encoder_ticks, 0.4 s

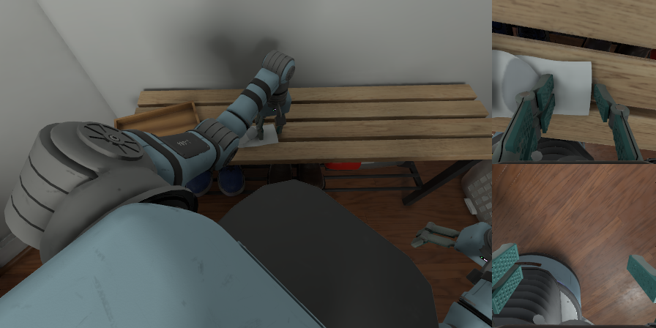R joints 32 0 83 0 -115 0, 454 -212 490, 0 0 -100, 0 -100 0, 120. L joints 37 16 68 13 -104 48, 473 326 473, 0 1 -100, 81 -58 -1, 50. Torso joints 13. Camera 81 47 1079, 36 35 -86, 69 -72 -1
2410,2048,2995,2047,745,2048,120,2464,2229,2816,2195,861,2595,50,13

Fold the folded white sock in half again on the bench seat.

2412,2047,2991,2046,746,2048,120,2457,2230,2815,2201,872,2595,30,13
